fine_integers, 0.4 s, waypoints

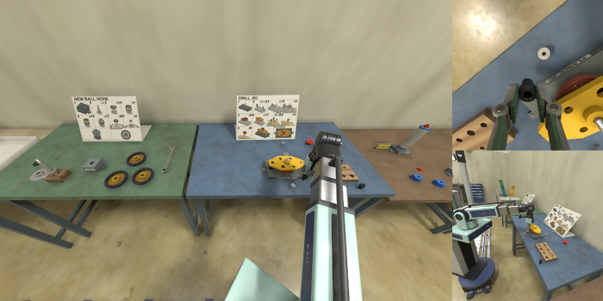R 610 137 96, 0 0 -100, 0 100 0, 23. Base. Camera 22 216 716, 58 40 -71, 56 -83 0
61026,13675,9637,42,31396,47,2290,0,0,0

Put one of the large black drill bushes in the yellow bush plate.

61655,18158,14124,42,31383,78,1357,-3,-1,1
